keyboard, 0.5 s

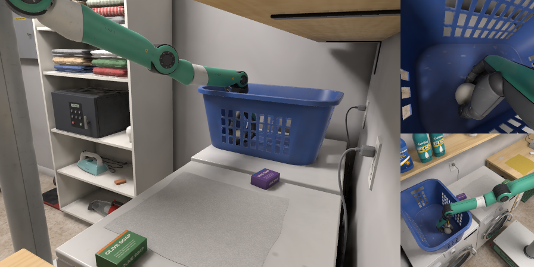R 190 378 1230, -34 93 -11, 89 36 28, 53, tips 21 19 153, 30 93 155, 6 92 154. Camera 425, 1 29 96, 100 -2 0

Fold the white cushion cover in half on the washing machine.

> z11 thumb 0 -8 0 index 0 8 0 middle 0 8 1
